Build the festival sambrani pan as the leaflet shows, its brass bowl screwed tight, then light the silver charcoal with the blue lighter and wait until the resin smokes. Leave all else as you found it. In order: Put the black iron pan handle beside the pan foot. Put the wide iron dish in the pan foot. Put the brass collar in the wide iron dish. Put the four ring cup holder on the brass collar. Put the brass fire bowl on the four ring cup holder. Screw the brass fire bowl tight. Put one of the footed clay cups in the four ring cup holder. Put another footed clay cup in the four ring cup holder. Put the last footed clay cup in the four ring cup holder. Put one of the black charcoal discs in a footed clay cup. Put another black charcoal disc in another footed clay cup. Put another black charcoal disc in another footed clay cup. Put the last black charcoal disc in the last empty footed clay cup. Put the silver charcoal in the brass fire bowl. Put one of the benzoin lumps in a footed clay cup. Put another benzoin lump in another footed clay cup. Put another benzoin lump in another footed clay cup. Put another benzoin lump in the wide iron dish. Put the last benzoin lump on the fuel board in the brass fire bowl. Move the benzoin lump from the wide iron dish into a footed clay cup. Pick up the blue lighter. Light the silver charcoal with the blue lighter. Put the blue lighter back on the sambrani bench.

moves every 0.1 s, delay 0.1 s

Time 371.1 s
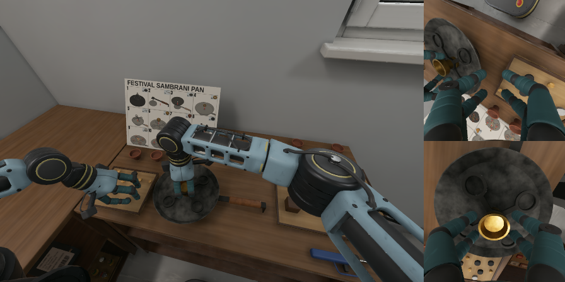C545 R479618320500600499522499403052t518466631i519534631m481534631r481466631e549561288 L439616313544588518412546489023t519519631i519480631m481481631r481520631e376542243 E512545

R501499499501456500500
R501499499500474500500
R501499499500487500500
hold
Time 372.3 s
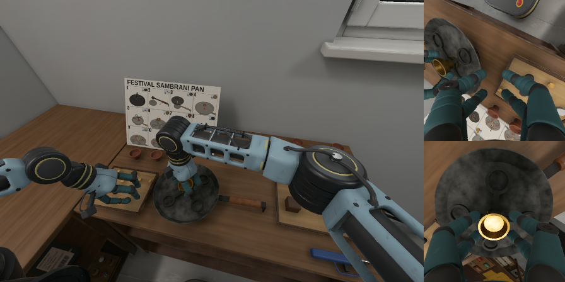C545 R480618320500600499566499425042t518471631i519530631m481529631r481470631e549559288 L439615313544588518412546489023t519519631i519480631m481481631r481520631e376542243 E512545

Rt500505500i500495500m500495500r500505500
Rt501500500i500495500m500495500r500505500
Rt500499500i500495500m500499500r500499500
Rt500503499i500498499m500497499r500503499
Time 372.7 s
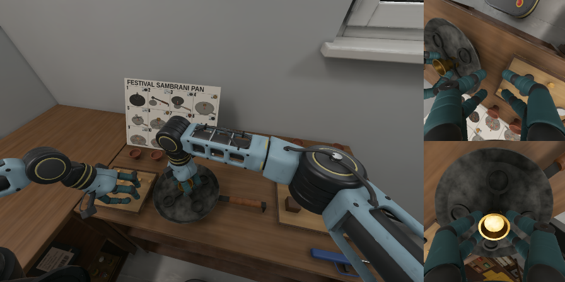C545 R480618320500600499566499425035t519474631i519525631m481526632r481473631e549559288 L439615313544588518412546489023t519519631i519480631m481481631r481520631e376542243 E512545

Rt500508498i500492497m500490497r500510497
Rt500511497i500486496m500485496r500517496
Rt500508498i500489497m500487497r500513497
R501499499500505500500
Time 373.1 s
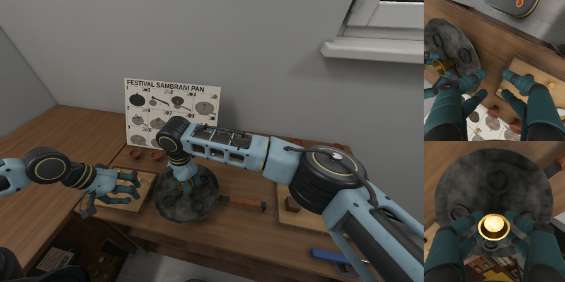C545 R480618320500600499566499425030t519477630i519523630m481525631r481475631e549559288 L439615313544588518412546489023t519519631i519480631m481481631r481520631e376542243 E512545

R501499499500515500500
R501499499500529500500r500513497
R501499499500545500500
R501499499501557500500t500507498i500489497m500485496r500514496e499501500
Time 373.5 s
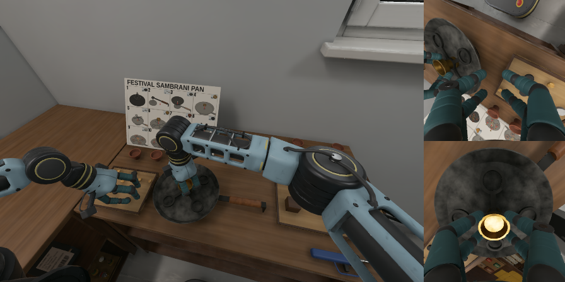C545 R480618320500600499550499413030t519477630i519523630m481525631r481475631e549560288 L439615313544588518412546489023t519519631i519480631m481481631r481520631e376541243 E512545

R501499499501564500500t500508498i500487496m500484495r500515496
R501499499500567500500t500509498i500485496m500482494r500517495
R501499499500567500500
R501499499500568500500i500485495r500517495e498502499
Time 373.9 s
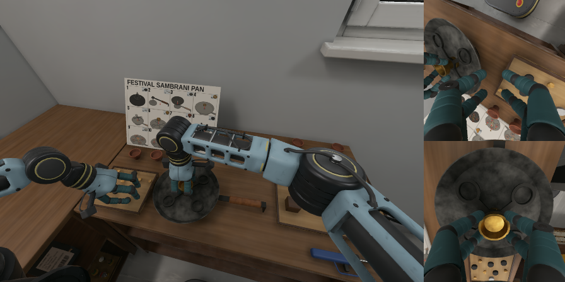C545 R479618321499600499472499404028t519478630i519523631m481525631r481475631e549561288 L439615313544588518412546489023t519519631i519480631m481481631r481520631e376542243 E512545

R501499499500568500500e498501499
R501499499500567500500e498502499
R501499500500565500500e498503499
R501499500500561500500e498504499
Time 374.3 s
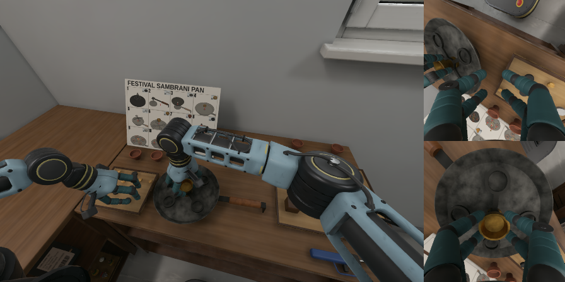C545 R475622320499600500419499441028t519478630i519522631m481525631r481475631e545566288 L435620311544588518412546488023t519519631i519480631m481481631r481520631e372545241 E512545

R501499500501556500500e498504499
R501499500501551500500e498503499
R501499500500545500500e498503499
R502499500500539500500e498502500
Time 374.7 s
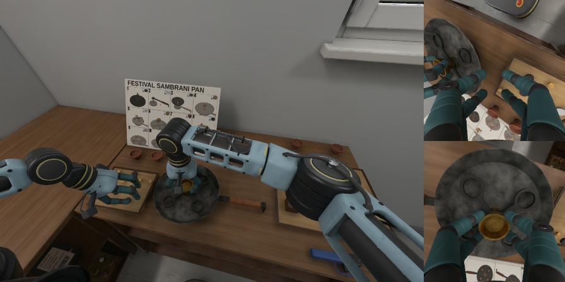C545 R479619322499600501400499502028t520478630i519522630m481524631r481475631e549564288 L439616313544588518412546489023t519519631i519480631m481481631r481520631e376542243 E512545

R502499500500534500500
R502499500500530500500
R502499500500529500500
R502499500500528500500
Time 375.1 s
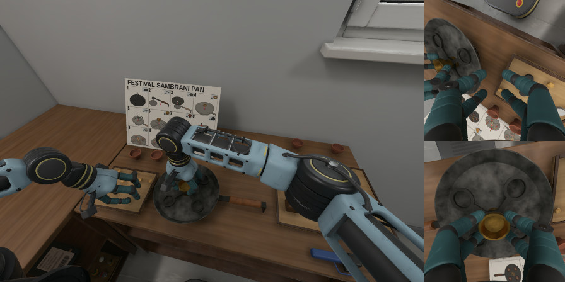C545 R479618322500600500408500539028t520478630i519522630m481524631r481475631e549564287 L439616313544588518412546489023t519519631i519480631m481481631r481520631e376542243 E512545

R502499500500528500500
R502499500501527500500
R502499499501527500500
R502499499500527500500
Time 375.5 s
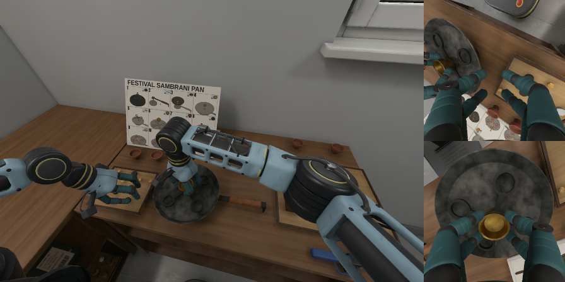C545 R479618322500600501425499566028t520478630i519522630m481524631r481475631e548565287 L439616313544588518412546489023t519519631i519480631m481481631r481520631e376542243 E512545

R502499499500528500500
R502499499500528500500
R502499499500528500500e498499500
R502499499500527500500t499508498i501486496m501483495r501517495
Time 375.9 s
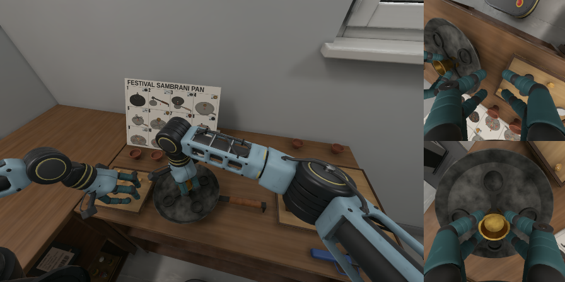C545 R479618322500600501449500586028t520478630i519522630m481524631r481475631e548566287 L439616313544588518412546489023t519519631i519480631m481481631r481520631e376542243 E512545

R502499499500527500500
R502499499500527500500
R502499499500527500500
R502499499500528500500
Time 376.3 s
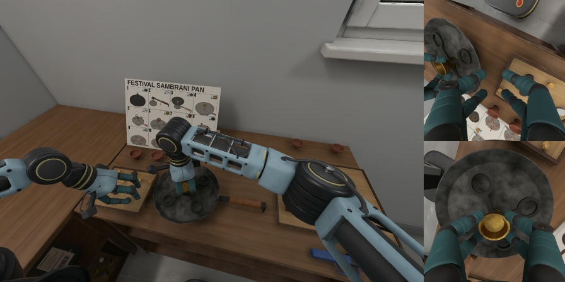C545 R480619322500600500478500598028t519478631i519522631m481524631r481475631e548567287 L439616313544588518412546489023t519519631i519480631m481481631r481520631e376542243 E512545

R502499499500528500500
R502499499500528500500
R502499499500527499500i501486496m501482494r501517495
R502499498500527499500
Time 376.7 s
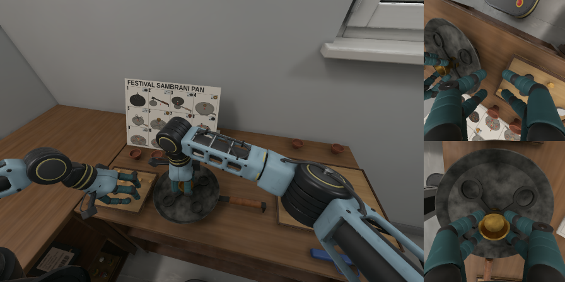C545 R480619322500600500513500599028t519478631i519522631m481524631r481475631e548568286 L439616313544588518412546489023t519519631i519480631m481481631r481520631e376542243 E512545

R502499498500527500500
R502499498501528500500
R502499498500528500500i501486496m501483495r501517495e499500500
R502499498500528500500i501486496m501483495r501517495
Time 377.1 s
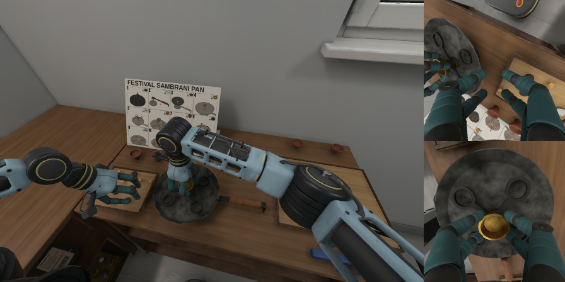C545 R480619322500600500540500592028t519478631i519522631m481524631r481475631e548569286 L439616313544588518412546489023t519519631i519480631m481481631r481520631e376542243 E512545

R502499498500528500500i501486496m501482494r501517495
R502499498500525500500i501486496m501482494r501517495
R502499498500519500500i501486496m501482494r501517495
R502499498500514499500i501487496m501482494r501517495
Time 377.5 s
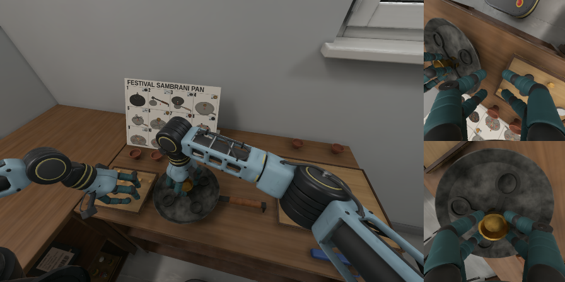C545 R480618322500600500565500576028t519478631i519522631m481524631r481475631e548570285 L439616312544588518412546489023t519519631i519480631m481481631r481520631e376541243 E512545

R501499498500496500500i501487496m501482494r501517495
Ri501487496m501482494r501517495
Ri501487496m501482494r501517495
Ri501486496m501483495r501517495
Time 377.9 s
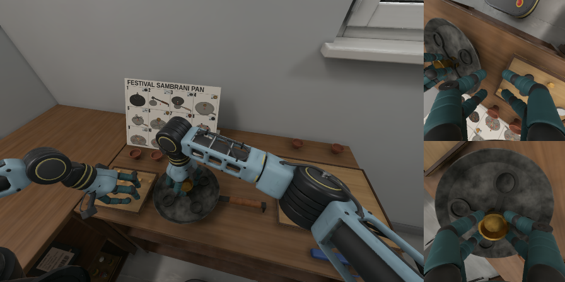C545 R480618322500600500565500576028t519478631i519522631m481524631r481475631e547570285 L439616312544588518412546489023t519519631i519480631m481481631r481520631e376542243 E512545

Ri501486496m501483495r501517495
R501499498500500500500t499512496i501479492m501475491r501525491
R501499498500501500500t499520492i501469485m501465483r501535483
R501499498500502500500i501469485m501465483r501536483
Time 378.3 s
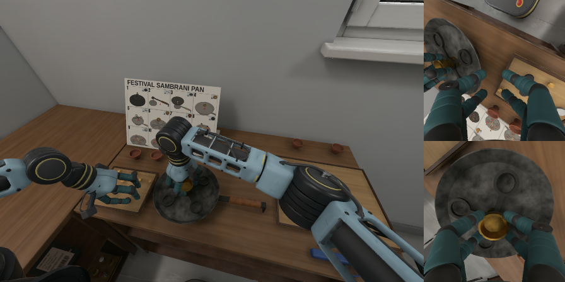C545 R480618322500600500565500576027t519478630i519521631m481524631r481475631e547570285 L439616313544588518412546489023t519519631i519480631m481481631r481520631e376542243 E512545

R501499498500503500500i501469485m501465483r501536483
R501499498500504500500i501469485m501465482r501535483
R501499498500504500500i501470485m501466483r501535483
R501499498500504500500i501470485m501466483r501535483
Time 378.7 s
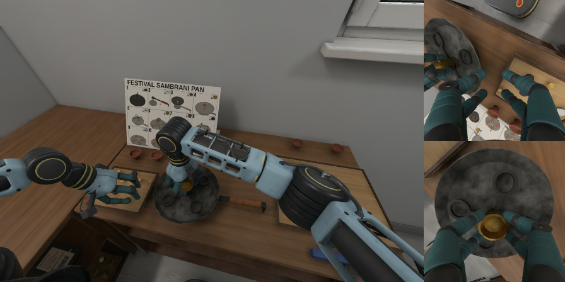C545 R480618322501600500568500574025t520479630i519521630m481523631r481475631e547570285 L439616312544588518412546489023t519519631i519480631m481481631r481520631e376542243 E512545

R501499498500505500500i501470485m501466483r501535483
Ri502470485m501466483r502535483
R501499498500504501500i502470485m502466483r502535483
Ri502470485m502466483r502535483
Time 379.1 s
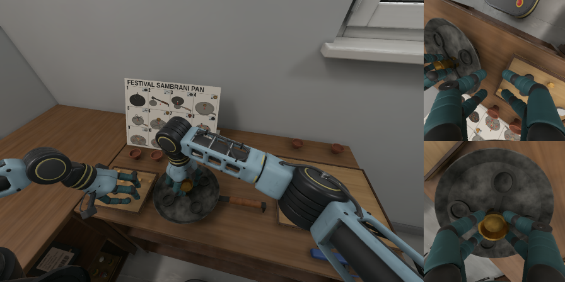C545 R480618322501600500571500570025t519479630i519520630m481523631r481475631e547570285 L439616312544588518412546489023t519519631i519480631m481481631r481520631e376542243 E512545

Ri502470485m502466483r502535483
R501499498500502500500i502470485m502466483r502535483
R501499498500502500500i502470485m502466483r502535483
R501499498500503500500i502470485m502466483r502535483
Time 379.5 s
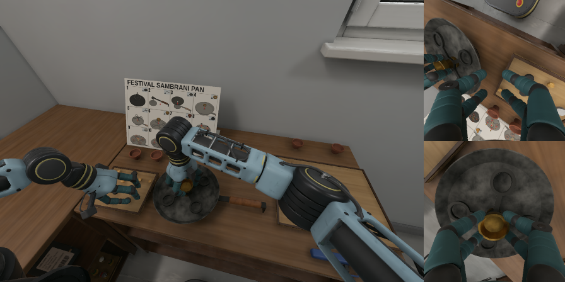C545 R480618322500600500572500569025t519479630i519520630m481523631r481475631e547570285 L439616312544588518412546489023t519519631i519480631m481481631r481520631e376542243 E512545

Ri502470485m502466483r502535483
Ri502470485m502466483r502535483
R501499498500502500500i502470485m502466483r502535483
Ri502470485m502466483r502535483
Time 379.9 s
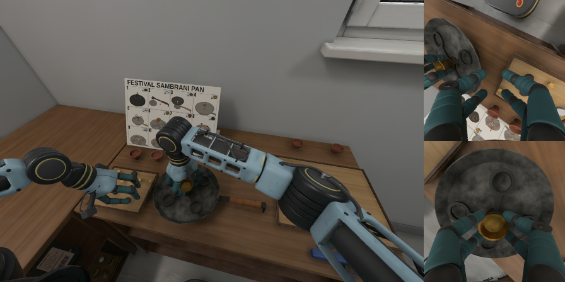C545 R480618322500600500573500568025t519479630i519520630m481523631r481475631e547570285 L439616312544588518412546489023t519519631i519480631m481481631r481520631e376542243 E512545

R501499498501503500500i502470485m502466483r502535483
Ri502470485m502466483r502535483
R501499498500504500500i502470486m502466483r502535483
R501499498500504501500i502470486m502466483r502535483
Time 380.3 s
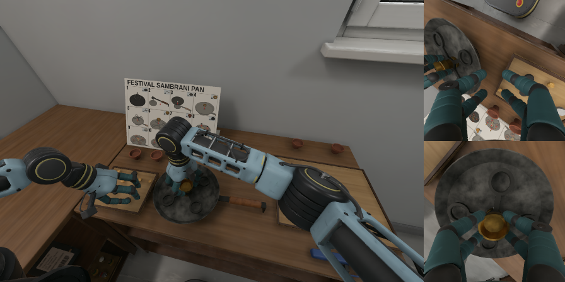C545 R480618322501600500575499566025t519479630i519520630m481523631r481475631e547570285 L439616312544588518412546489023t519519631i519480631m481481631r481520631e376542243 E512545

R501499498500505501500i502470486m502466483r502535483
R501499498500505500500i502470486m502466483r502535483
R501499498500505500500i502471486m502466483r502535483
R501499498500505500500i502471486m502466483r502535483
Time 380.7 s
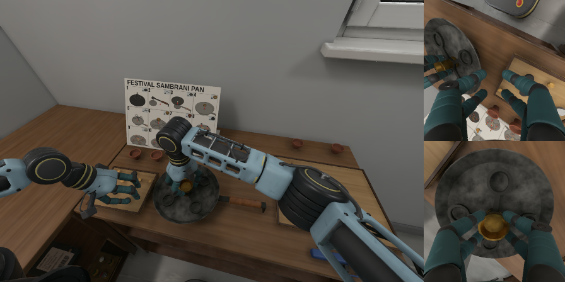C545 R480618322501600500578500562025t519479630i519520630m481523631r481475631e547571285 L439616312544588518412546489023t519519631i519480631m481481631r481520631e376542243 E512545

R501499498500506500500i502471486m502466483r502535483
R501499498500506500500i502471486m502466483r502535483
R501499498500506500500i502471486m502466483r502535483
R501499498500505500500i502471486m502466483r502535483
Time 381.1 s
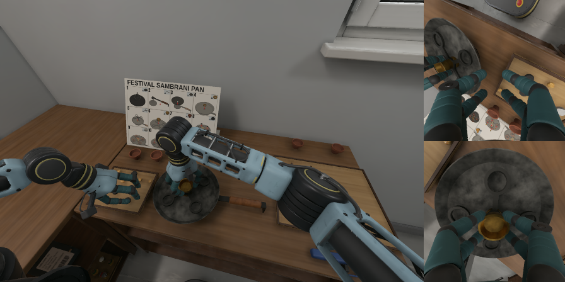C545 R480618322501600500581500558025t519479630i519520630m481523631r481475631e547571285 L439616312544588518412546489023t519519631i519480631m481481631r481520631e376542243 E512545

R501499498501505500500i502471486m502466483r502535483
R501499498501505500500i502471486m502466483r502535483
Ri502471486m502466483r502535483
R501499498500504501500t498518493i502471486m502466483r502535483
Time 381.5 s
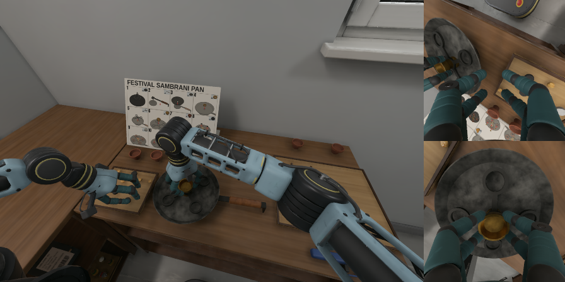C545 R480618322501600500584499555025t519479630i519520630m481523631r481475631e547571285 L439616312544588518412546489023t519519631i519480631m481481631r481520631e376542243 E512545

Ri502471486m502466483r502535483
R501499498500503500500i502471486m502466483r502535483
Ri502471486m502466483r502535483
R501499498500503500500i502471486m502465483r502535483
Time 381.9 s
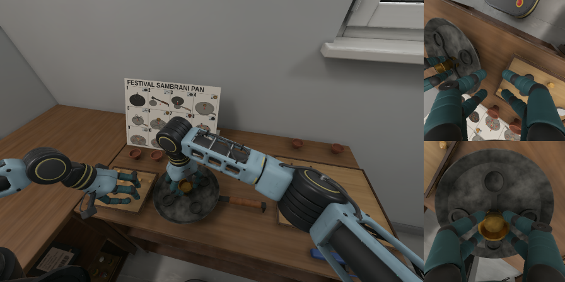C545 R480618322500600500585500553025t519479630i519520630m481524631r481475631e547571285 L439616312544588518412546489023t519519631i519480631m481481631r481520631e376542243 E512545

Ri502471486m502465483r502535483
Ri502471486m502465483r502535483
R501499498500502500500i502471486m502465483r502535483
R501499498500503500500i502471486m502465483r502535483
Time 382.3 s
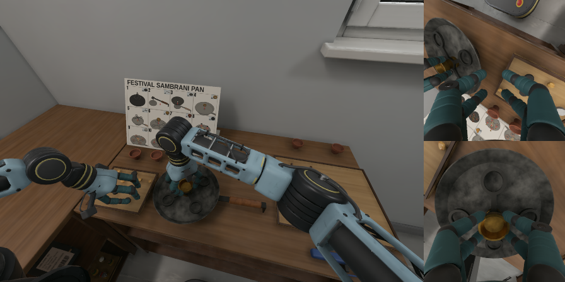C545 R480618322500600500586500551025t519479630i519520630m481524631r481475631e547571285 L439616312544588518412546489023t519519631i519480631m481481631r481520631e376542243 E512545

Ri502471486m502465483r502535483
Ri502471486m502465483r502535483
Ri502471486m502465483r502535483
Ri502471486m502465483r502535483
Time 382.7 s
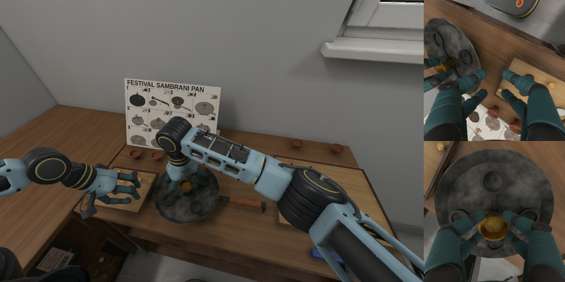C545 R480618322501600500587500550025t519479630i519520630m481524631r481475631e547571285 L439616312544588518412546489023t519519631i519480631m481481631r481520631e376542243 E512545

Ri502471486m502465483r502535483
Ri502471486m502465483r502535483
Rt499518493i502471486m502465483r502535483
Rt499520492i502469484m502462480r502537481
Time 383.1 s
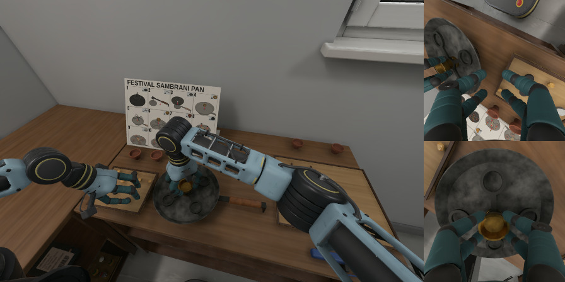C545 R480618322501600500587500550025t519479630i519520630m481524631r481475631e547571285 L439616312544588518412546489023t519519631i519480631m481481631r481520631e376542243 E512545

R501499498501503500500t499522491i502466482m502460477r502539478
R501499498501504500500i502466482m502461478r502540478
R501499498500505500500i502466482m502461478r502540478
R501499498500505500500i502466481m502461478r502540478
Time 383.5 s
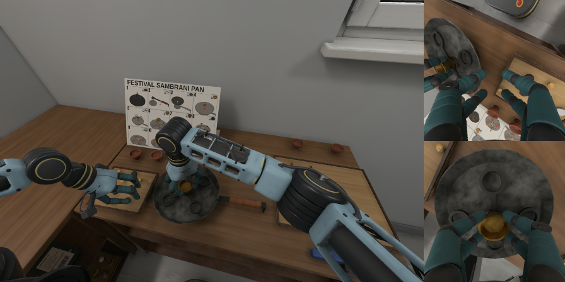C545 R480618321501600500588499548024t519479630i519520630m481523631r481476631e547572285 L439616312544588518412546489023t519519631i519480631m481481631r481520631e376542243 E512545

R501499498500505501500i502466482m502461478r502540478
R500499498500506501500i502466482m502461478r502540478
R500499498500506500500i502466482m502461478r502540478
R500499498500506500500i502466482m502461478r502540478
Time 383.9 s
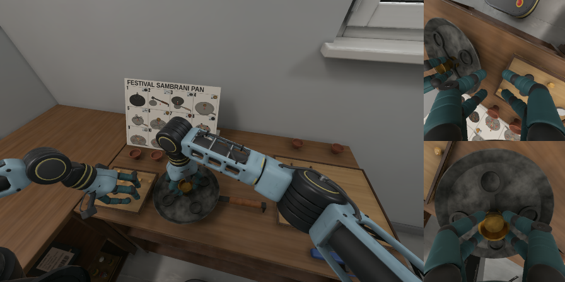C545 R480618321500600500590500543024t519479630i519520630m481523631r481476631e546572285 L439616312544588518412546489023t519519631i519480631m481481631r481520631e376542243 E512545

R500499498500506500500i502466482m502461478r502540478
R501499498500506501500i502466482m502460478r502540478
R501499498500506500500i502466482m502460478r502540478
R501499498500506500500i502466482m502460478r502540478
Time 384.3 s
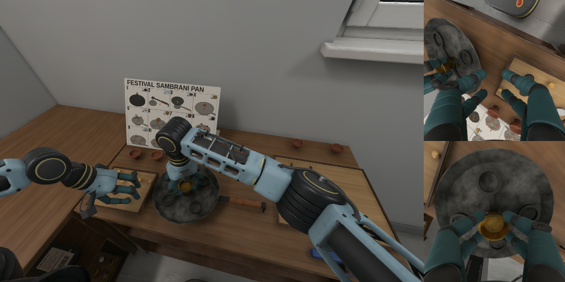C545 R480618321500600500592500539024t519479630i519520630m481523631r481476631e546572285 L439616312544588518412546489023t519519631i519480631m481481631r481520631e376542243 E512545

R500499498500505500500i502466482m502461478r502540478
Ri502466482m502461478r502540478
R500499498501504501500i502466482m502460478r502540478
Ri502466482m502460478r502540478
